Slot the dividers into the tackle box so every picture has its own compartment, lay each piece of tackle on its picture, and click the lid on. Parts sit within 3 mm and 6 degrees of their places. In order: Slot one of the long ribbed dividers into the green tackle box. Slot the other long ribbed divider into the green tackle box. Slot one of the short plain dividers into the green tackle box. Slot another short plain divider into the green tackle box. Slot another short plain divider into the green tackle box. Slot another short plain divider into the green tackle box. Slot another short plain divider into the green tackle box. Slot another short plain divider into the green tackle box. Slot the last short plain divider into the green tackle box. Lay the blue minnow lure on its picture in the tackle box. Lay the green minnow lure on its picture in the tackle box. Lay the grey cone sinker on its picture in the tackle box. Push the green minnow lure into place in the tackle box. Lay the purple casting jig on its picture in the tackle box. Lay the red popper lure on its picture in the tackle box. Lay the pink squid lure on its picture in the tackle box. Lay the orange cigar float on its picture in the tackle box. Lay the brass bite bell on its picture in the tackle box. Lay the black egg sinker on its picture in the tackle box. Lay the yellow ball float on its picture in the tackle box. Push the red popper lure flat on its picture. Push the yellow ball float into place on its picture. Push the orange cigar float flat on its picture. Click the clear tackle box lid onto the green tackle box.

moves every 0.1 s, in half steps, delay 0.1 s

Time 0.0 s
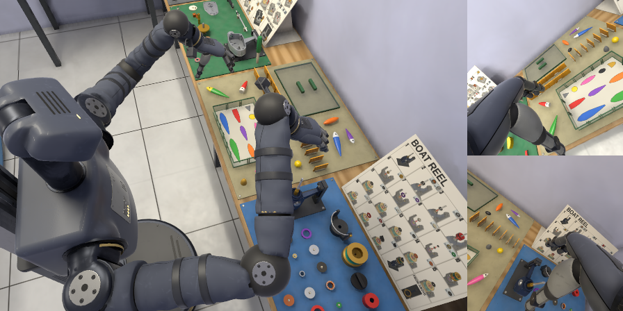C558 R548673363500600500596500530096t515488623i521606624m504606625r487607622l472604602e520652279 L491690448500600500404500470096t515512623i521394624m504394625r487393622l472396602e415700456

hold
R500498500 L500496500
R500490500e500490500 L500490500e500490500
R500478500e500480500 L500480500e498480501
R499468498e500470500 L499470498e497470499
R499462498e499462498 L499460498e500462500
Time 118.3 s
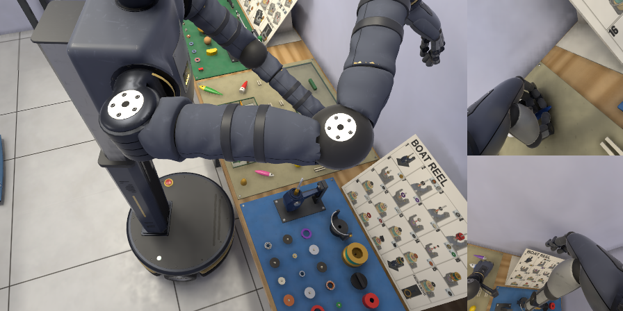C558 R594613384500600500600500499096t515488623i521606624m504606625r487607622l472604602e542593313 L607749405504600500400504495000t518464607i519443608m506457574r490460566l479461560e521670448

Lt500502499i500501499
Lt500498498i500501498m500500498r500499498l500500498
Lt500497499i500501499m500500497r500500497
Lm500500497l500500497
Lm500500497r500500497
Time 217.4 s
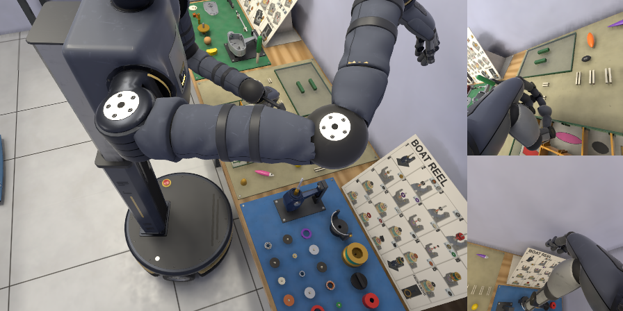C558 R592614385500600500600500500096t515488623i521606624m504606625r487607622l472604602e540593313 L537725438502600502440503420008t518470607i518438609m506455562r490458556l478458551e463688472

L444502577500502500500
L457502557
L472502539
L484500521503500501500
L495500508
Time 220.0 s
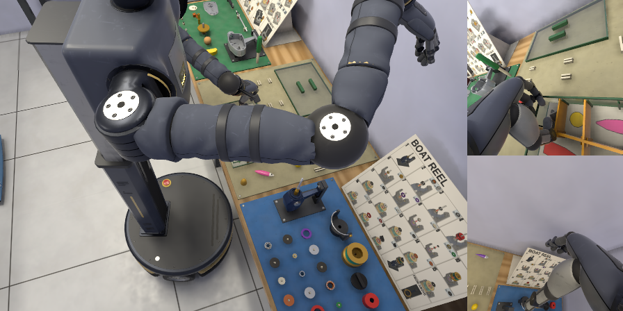C558 R592614385500600500600500500096t515488623i521606624m504606625r487607622l472604602e540593313 L523740457502600503440504420014t517473607i517435609m506455563r490458556l478458551e446678489

Lm500501505
Lm500501504l501501505
Lm500501504r500500503l500500504
L500492500m500500504r500500503l500500503
L500480500m500500504l500500502
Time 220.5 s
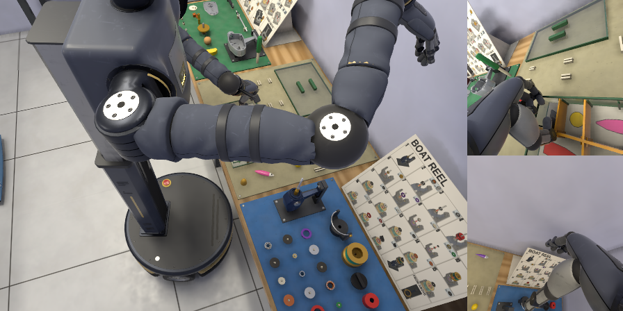C558 R592614385500600500600500500096t515488623i521606624m504606625r487607622l472604602e540593313 L522740457502600503440503420013t517473606i518433608m506457571r490460563l479461557e446678489

L500462500r500500502l500500502
L500442500r500500502
L500432500l500500502
L500430500e510492515
L500446500
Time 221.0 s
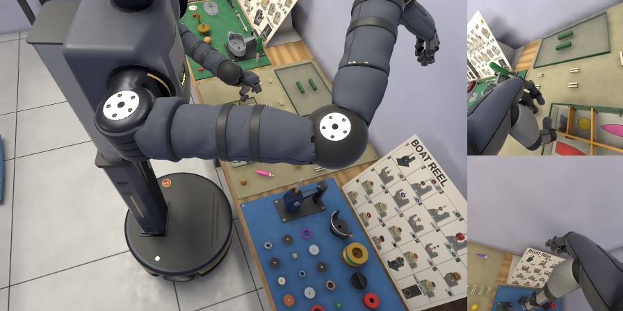C558 R592614385500600500600500500096t515488623i521606624m504606625r487607622l472604602e540593313 L522726457503600502440503420013t517473606i518433608m506457574r490460566l478461559e446676491

L500474500l501500500
hold
L500500500
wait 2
R500504500 L500504500
R500516500e500516500 L500516500e501516502
R500526500e500528500 L499526498e501528502
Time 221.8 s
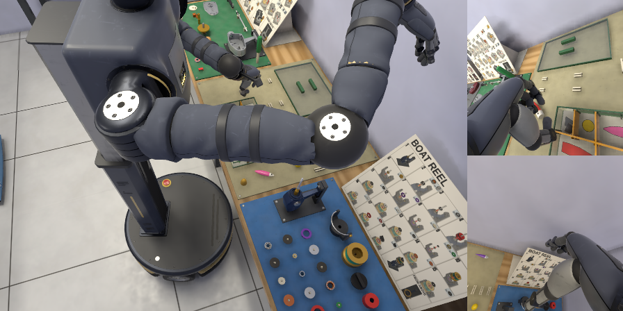C558 R592614385500600500600500500096t515488623i521606624m504606625r487607622l472604602e540593313 L523721457502600503440504420013t517473606i518433608m506457574r490460566l479461560e448676492

R500526500e500528500 L500526500e501530502
R500514500e500514500 L502514499e500516500
L500504500e500504500
hold
hold
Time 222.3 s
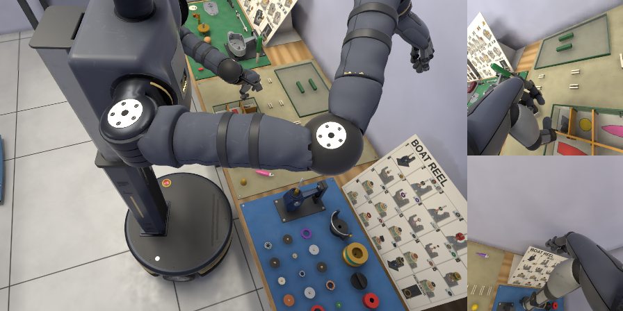C558 R592619385500600500600500500096t515488623i521606624m504606625r487607622l472604602e540598313 L523726457502600503440503420013t517473606i518433608m506457574r490460566l479461560e448681492

hold
hold
Lt508495502i499493504m500500504
Lt531480501i499476510m499495524r500502510l500501503
Lt546462492i501443502m497457550r497481544l498497523
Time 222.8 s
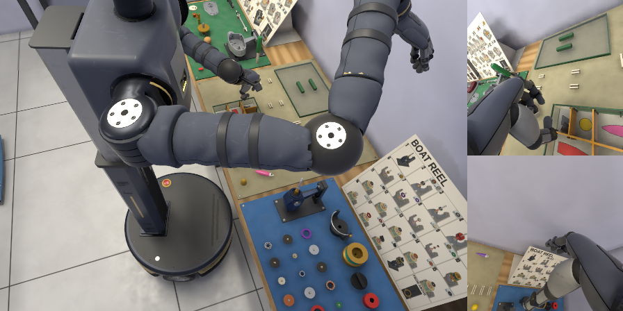C558 R592619385500600500600500500096t515488623i521606624m504606625r487607622l472604602e540598313 L523726457502600503440503420013t522471608i517430610m506457577r490460566l479461560e448681492

Lt541447478i504439491m498404533r493432552l490468543
Lt515443466i508453483m499397503r493400523l482424528
Lt491456472i509480488m501430478r495417493l483421503
Lt489476481i506493494m501485490l489455490
Lt492493497i500506505m500501500l499489493
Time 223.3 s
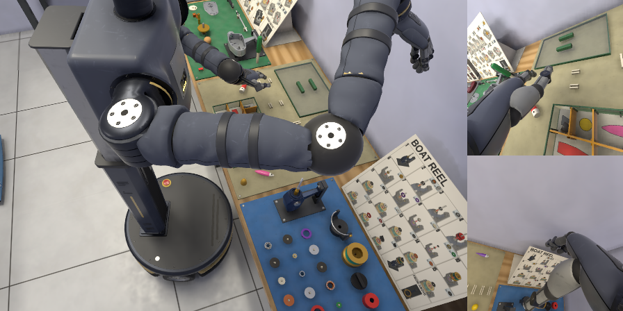C558 R592619385500600500600500500096t515488623i521606624m504606625r487607622l472604602e540598313 L523726457502600503440503420030t562401576i525361602m504350606r483365607l461387594e448681492

Lt499510508i493531521m500531516r501511507l500503502
Lt492526515i490563527m500579508r503560515l503526511
Lt481539512i493575518m502594476r506593487l511565500
Lt468546499i499565502m502571453r507581456l515571472
Lt472535493i502535496m503528457r504541450l510548459
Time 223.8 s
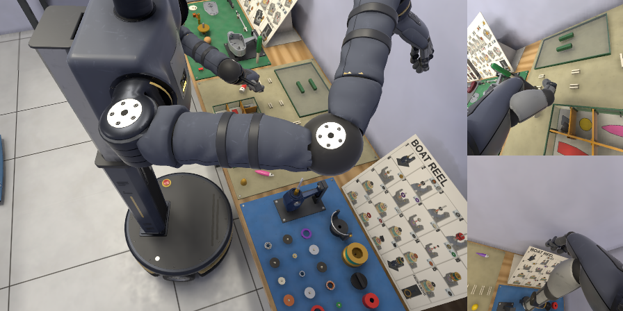C558 R592619385500600500600500500096t515488623i521606624m504606625r487607622l472604602e540598313 L523726457502600503440503420000t539434588i516439628m505450594r489452596l471447594e448681492

Lt484520494i501514497l506514468
Lt494506497i500503499l503501487
Lt498502499i500502500r500500497l501500495
L500500504496508501500t498502499
L499502509493518505500i500501500
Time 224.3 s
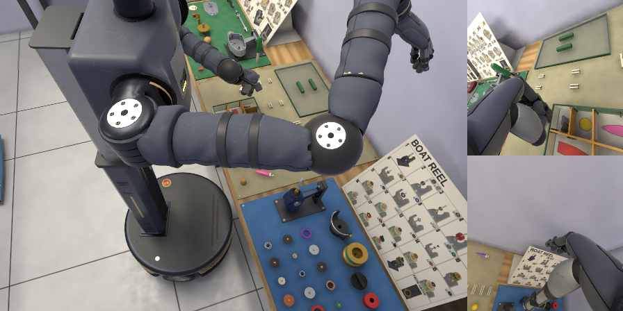C558 R592619385500600500600500500096t515488623i521606624m504606625r487607622l472604602e540598313 L523726457502600502439503421000t523454581i517452625m506456575r490460567l477461560e448681492

R500498500 L500504517489530506500
L502508523486542508500
L502512527483556513500
L502516529483568517500
L502520529483572522500
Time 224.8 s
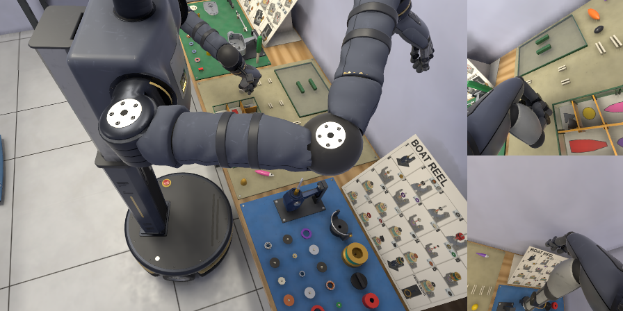C558 R592619385500600500600500500096t515488623i521606624m504606625r487607622l472604602e540598313 L522729463490599491411487456000t522456580i517452624m506456575r490460567l478461560e449659512

L504524528483572523500
L505522524489564521500
L505518519492552518500
L504512511494538513500
L503508507497524508500
